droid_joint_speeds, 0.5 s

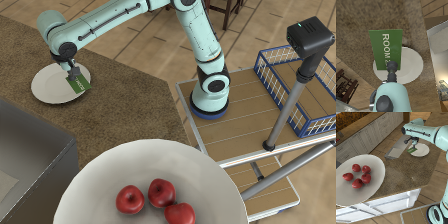R joints 10 16 25 88 -7 78 74, 783 -42 97, -1 0 -100, 85 52 0, 0. Camera 680 713 817, -17 -59 -79, -96 28 0

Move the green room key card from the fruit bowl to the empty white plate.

[0.17, 0.31, -0.12, -0.25, -0.08, -0.05, -0.29, 1.00]
